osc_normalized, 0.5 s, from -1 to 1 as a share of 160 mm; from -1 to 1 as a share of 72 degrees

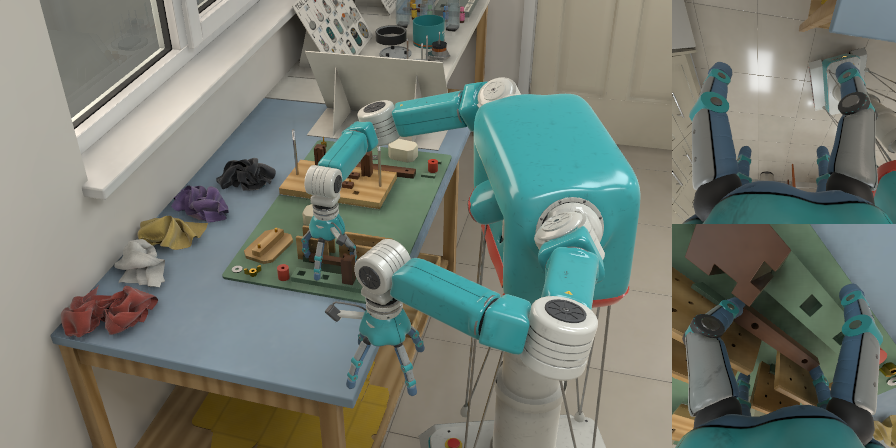R 471 -152 44, 0 1 -100, 91 -41 0, 100, tips 0 -59 123, 76 0 122, 0 55 123, -75 0 122. L 384 397 219, 0 0 -100, 51 -86 0, 126, tips 0 73 123, 73 0 123, 0 -73 123, -73 0 123. Base. Camera 460 1419 1224, -1 -82 -57, -100 5 -6

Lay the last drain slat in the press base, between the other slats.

[0.000, 0.004, 0.076, 0.000, 0.000, 0.000, -0.36, 0.000, 0.000, 0.000, 0.000, 0.000, 0.000, 0.000, 0.000, 0.000, 0.000, 0.000, 0.000, 0.000, 0.000, 0.000, 0.000, 0.000, 0.000, -1.00, 0.000, 0.000, 0.000, 0.000, 0.000, 0.000, 0.000, 0.000, 0.000, 0.000, 0.000, 0.000, 0.000, 0.000, 0.000]
